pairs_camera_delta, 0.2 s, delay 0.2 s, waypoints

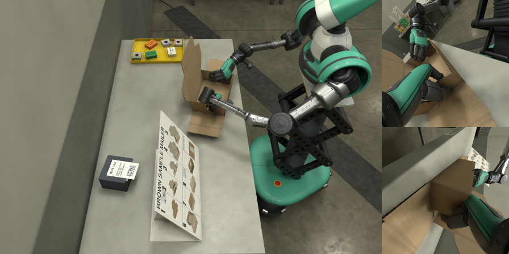R 118 -259 1729, -82 23 52, -12 83 -55, 0, tips 14 41 123, 20 53 125, 2 50 125, -13 48 121, -27 49 109. L 120 -82 1596, 1 63 78, -36 73 -58, 0, tips 14 -45 121, 22 -55 127, 8 -57 128, -12 -42 120, -27 -49 109. Base. Camera 1208, 0 -63 -77

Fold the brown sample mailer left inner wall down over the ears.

R: position x=+4 y=+8 z=+9 rotation rx=+0.1 ry=+0.1 rz=+0.0 grip=+1 thumb thumb_x=+7 thumb_y=+38 thumb_z=-23 index index_x=-1 index_y=-22 index_z=-12 middle middle_x=+4 middle_y=-12 middle_z=-6 ring ring_x=+1 ring_y=-5 ring_z=-2 little little_x=+0 little_y=+0 little_z=+0 | L: position x=+2 y=+7 z=+6 rotation rx=-0.7 ry=-0.7 rz=+0.2 thumb thumb_x=+7 thumb_y=-33 thumb_z=-20 index index_x=-4 index_y=+29 index_z=-15 middle middle_x=-2 middle_y=+15 middle_z=-8 ring ring_x=+1 ring_y=+1 ring_z=-1 little little_x=+0 little_y=+0 little_z=+0 | base forward=+0 left=+0 turn_left=+0.0
